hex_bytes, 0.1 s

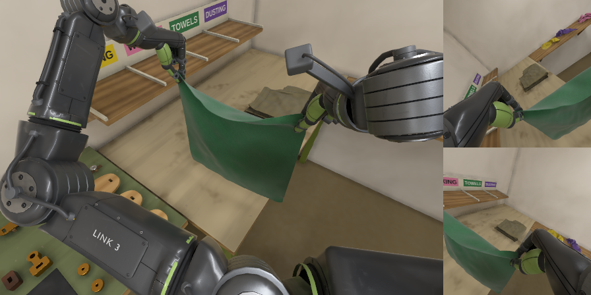R 152 273 317, -22 94 27, 39 -17 91, 0, tips 15 39 126, 17 51 125, 6 45 63, -10 43 56, -22 42 51. L -99 270 491, 17 98 9, -61 17 -78, 0, tips 14 -38 125, 17 -49 125, 6 -45 63, -10 -43 56, -22 -42 51. Base. Camera 664, 0 73 68, 100 0 0

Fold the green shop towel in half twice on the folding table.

80B7F8802800800800FFF8008008008008008008008008008008008008008008007F880B800800800800FFF800800800800800800800800800800800800800800800800800800
